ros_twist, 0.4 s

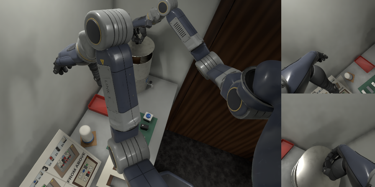R 575 -489 1072, 0 0 -100, 100 0 0, 22, tips 16 27 124, 20 64 125, 3 65 126, -12 58 122, -28 60 109. L 538 -69 1233, 0 0 -100, -100 0 0, 96, tips 15 12 123, 21 -106 124, 4 -106 125, -13 -107 122, -28 -104 102. Base. Camera 257 176 1638, 21 -55 -81, -88 -47 9

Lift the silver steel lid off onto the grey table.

right_twist: {linear: {x: -0.009, y: 0.001, z: 0.006}, angular: {x: 0.00, y: 0.00, z: 0.00}}
right_gripper: {position: 0.007}
right_thumb: {thumb_x: 0.000, thumb_y: 0.000, thumb_z: 0.000}
right_index: {index_x: 0.000, index_y: 0.000, index_z: 0.000}
right_middle: {middle_x: 0.000, middle_y: 0.000, middle_z: 0.000}
right_ring: {ring_x: 0.000, ring_y: 0.000, ring_z: 0.000}
right_little: {little_x: 0.000, little_y: 0.000, little_z: 0.000}
left_twist: {linear: {x: 0.000, y: 0.000, z: 0.000}, angular: {x: 0.00, y: 0.00, z: 0.00}}
left_gripper: {position: 0.096}
left_thumb: {thumb_x: 0.000, thumb_y: 0.000, thumb_z: 0.000}
left_index: {index_x: 0.000, index_y: 0.000, index_z: 0.000}
left_middle: {middle_x: 0.000, middle_y: 0.000, middle_z: 0.000}
left_ring: {ring_x: 0.000, ring_y: 0.000, ring_z: 0.000}
left_little: {little_x: 0.000, little_y: 0.000, little_z: 0.000}
cmd_vel: {linear: {x: 0.000, y: 0.000}, angular: {z: 0.000}}
